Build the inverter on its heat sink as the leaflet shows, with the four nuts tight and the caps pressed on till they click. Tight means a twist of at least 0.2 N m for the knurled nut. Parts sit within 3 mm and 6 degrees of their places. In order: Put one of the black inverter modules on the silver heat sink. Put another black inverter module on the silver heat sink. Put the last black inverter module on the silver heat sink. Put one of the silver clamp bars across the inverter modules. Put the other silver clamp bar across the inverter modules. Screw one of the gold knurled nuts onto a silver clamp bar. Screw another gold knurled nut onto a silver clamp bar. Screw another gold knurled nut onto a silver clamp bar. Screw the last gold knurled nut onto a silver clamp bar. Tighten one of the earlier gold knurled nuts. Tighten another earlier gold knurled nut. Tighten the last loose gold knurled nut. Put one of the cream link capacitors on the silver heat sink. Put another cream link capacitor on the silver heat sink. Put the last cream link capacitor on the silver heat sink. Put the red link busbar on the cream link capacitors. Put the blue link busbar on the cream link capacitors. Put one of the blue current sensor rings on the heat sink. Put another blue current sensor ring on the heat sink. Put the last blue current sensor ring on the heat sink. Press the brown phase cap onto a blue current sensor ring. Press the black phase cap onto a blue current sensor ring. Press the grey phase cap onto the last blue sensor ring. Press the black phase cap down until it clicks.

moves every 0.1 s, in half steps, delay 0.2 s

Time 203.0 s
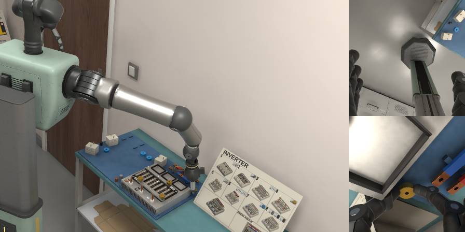C529 R564797617522597509508490599017t500482644i523588640m500517646r477589640e526673562 L368670701499600500594500467126t500576645i523426647m500426647r477426647e300598671

R498466500i500493504r500497502
R498480498r500496502
hold
Rr500498501
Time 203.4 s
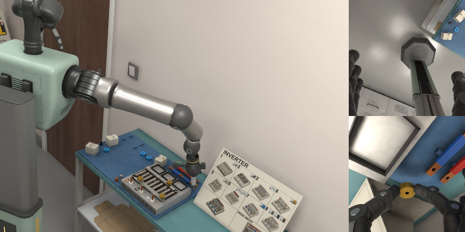C529 R564790617522597509508489599017t500482644i523581644m500517646r477585642e526669559 L368670701499600500594500467126t500576645i523426647m500426647r477426647e300598671

Rr500498501
R498496500500498500500
R496488499500496500500
R492480498500490500500
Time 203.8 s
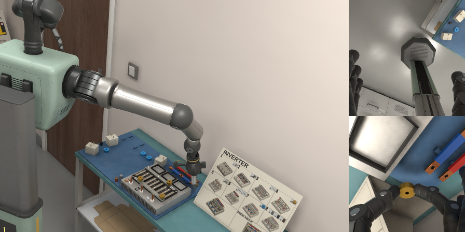C529 R564790617522597509508490599017t500482644i523579645m500517646r477582644e526669559 L368670701499600500594500467126t500576645i523426647m500426647r477426647e300598671

R485474501500472500500
R476470505500454500500
R468474508502432500500t500512496m500481493r500499500
R461482510502418502500t500515494m500477490
